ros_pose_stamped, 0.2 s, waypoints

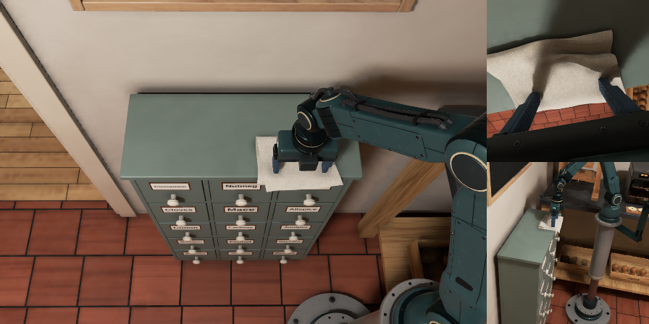R 382 -62 954, 0 0 -100, -70 -72 0, 92. Camera 206 302 1792, 29 -31 -91, -71 -70 1
pose: {position: {x: 0.3822, y: -0.0622, z: 0.9540}, orientation: {x: 0.926, y: -0.377, z: 0.000, w: 0.002}}
gripper: {position: 0.0919}

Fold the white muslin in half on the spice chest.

pose: {position: {x: 0.3878, y: -0.0693, z: 0.9510}, orientation: {x: 0.925, y: -0.379, z: 0.001, w: 0.002}}
